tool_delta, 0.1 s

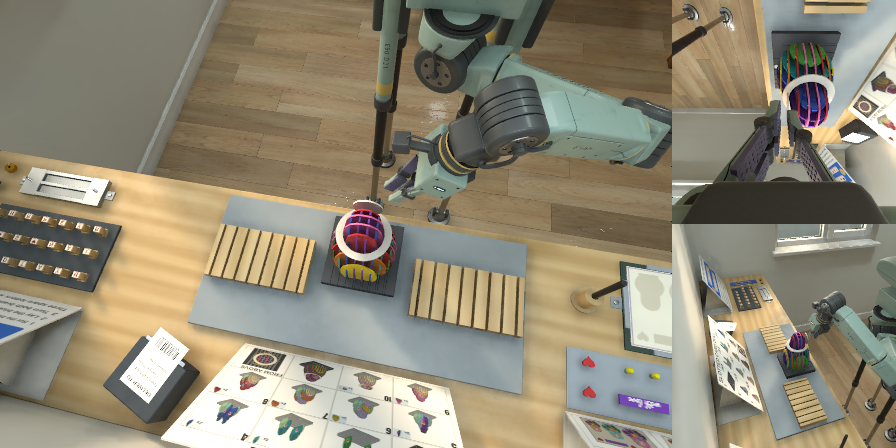R 72 598 301, -42 90 9, -20 0 -98, 8. Camera 1650, -5 92 38, 100 6 0

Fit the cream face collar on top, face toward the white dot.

R501499498500500500540
